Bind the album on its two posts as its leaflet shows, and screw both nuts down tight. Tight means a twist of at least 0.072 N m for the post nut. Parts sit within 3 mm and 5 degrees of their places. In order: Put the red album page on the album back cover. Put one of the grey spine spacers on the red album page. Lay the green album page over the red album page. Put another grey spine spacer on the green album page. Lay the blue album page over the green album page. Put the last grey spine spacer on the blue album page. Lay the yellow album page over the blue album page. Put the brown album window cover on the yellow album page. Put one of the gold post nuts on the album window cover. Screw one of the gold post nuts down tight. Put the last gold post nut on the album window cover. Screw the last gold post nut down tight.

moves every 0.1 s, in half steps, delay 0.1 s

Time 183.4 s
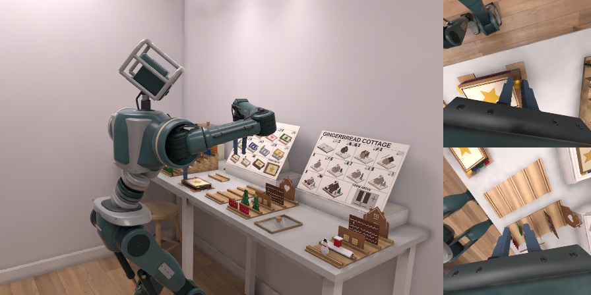C512 R521591653500600500594500534028e538545580 L455638711500600500491500600018e385567734

hold
L500500500500500500511
hold
hold
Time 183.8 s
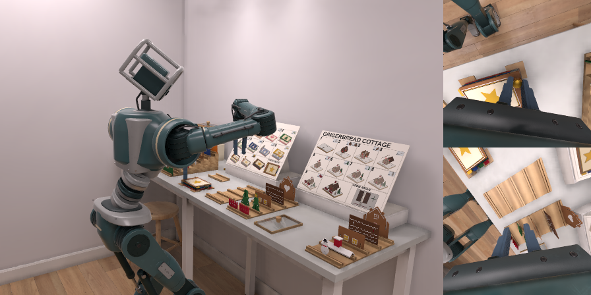C512 R521591653500600500594500534028e538545580 L455638711500600500492500600027e385567734

hold
hold
L500500500500482500500
L500500500500436500500
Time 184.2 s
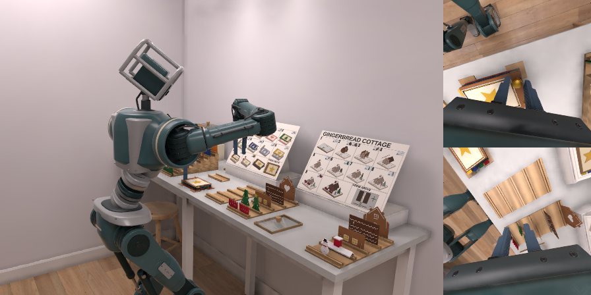C512 R521591653500600500594500534028e538545580 L455638711500600500486500599029e385567734

L500500500500398500500
L500500500500382500500
L500500500500382500500
L500500502500380500500
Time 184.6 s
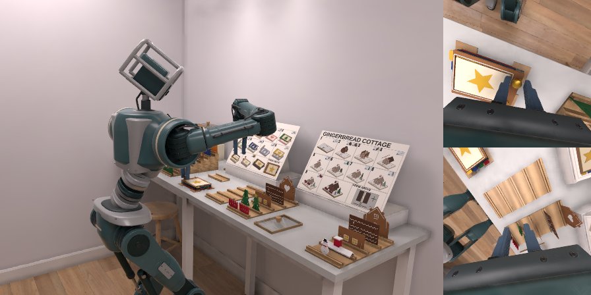C512 R521591653500600500594500534028e538545580 L454638711500600500418500557029e385569734

L500500502500380500500
L500500500500382500500
L500500498500382500500
L502500498500382500500
